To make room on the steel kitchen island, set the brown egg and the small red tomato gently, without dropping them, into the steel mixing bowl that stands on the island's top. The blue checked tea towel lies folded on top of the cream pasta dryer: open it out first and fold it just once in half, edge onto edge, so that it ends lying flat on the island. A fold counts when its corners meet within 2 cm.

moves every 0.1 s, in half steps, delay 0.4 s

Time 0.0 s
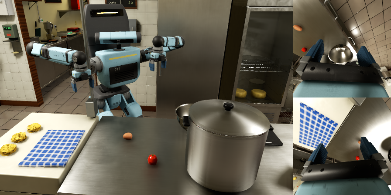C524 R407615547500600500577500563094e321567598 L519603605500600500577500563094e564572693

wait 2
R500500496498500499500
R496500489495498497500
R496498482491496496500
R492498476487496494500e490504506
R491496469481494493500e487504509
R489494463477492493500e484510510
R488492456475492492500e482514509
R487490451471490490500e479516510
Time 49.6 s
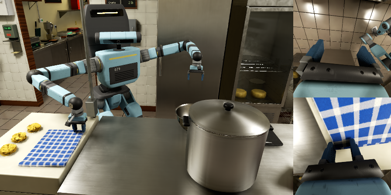C524 R398678532500600500400500506042e317610587 L597641658497598483402500519094e596591766

R500502500500500500490
R500502500500500500490
R500502500500500500490
R500502500500500500490
R500502500500500500490
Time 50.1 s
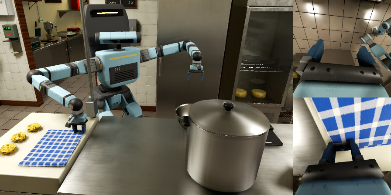C524 R398680532500600500400500506038e318610587 L597641658497598483402500519094e596591766

R498502499500500500491
R498502499500500500494
R500502500500500500495
hold
hold
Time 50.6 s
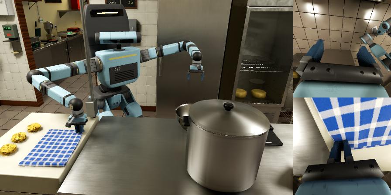C524 R398680532500600500400500506012e318610587 L597641658497598483402500519094e596591766

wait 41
R498500499
R498486499
R500470500
R502460501
R502462501
R500478500
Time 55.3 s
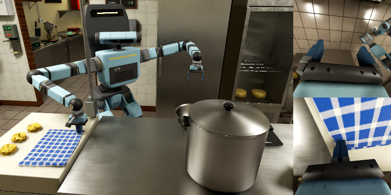C524 R398680532500600500400500506000e317610587 L597641658497598483402500519094e596591766

hold
R501500498
hold
R500500500500500500515
R498508499
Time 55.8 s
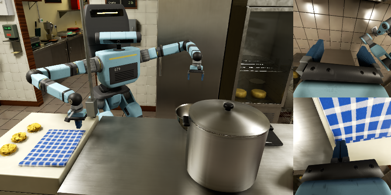C524 R398671532500600500400500506000e316610588 L597641658497598483402500519094e596591766

R498516499500500500530
R498518499
R497518501500500500512e503496499
R497518501
R500516500
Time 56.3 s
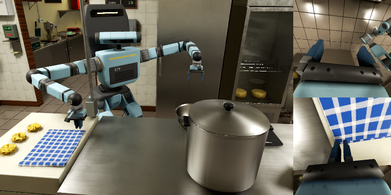C524 R397672532500600500400500506015e316610588 L597641658497598483402500519094e596591766

R500516500
R501514498
R500514500
R500514500
hold
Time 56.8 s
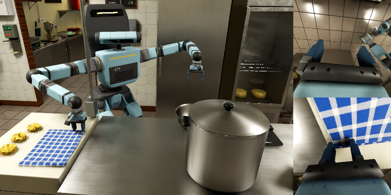C524 R397677532500600500400500506042e317610588 L597641658497598483402500519094e596591766

hold
hold
hold
R500500500
hold
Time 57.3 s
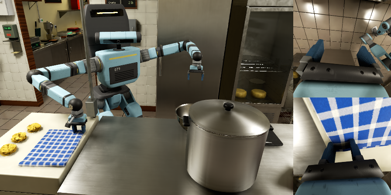C524 R397680531500600500400500506042e317610587 L597641658497598483402500519094e596591766

hold
hold
hold
R498502499500500500490
hold
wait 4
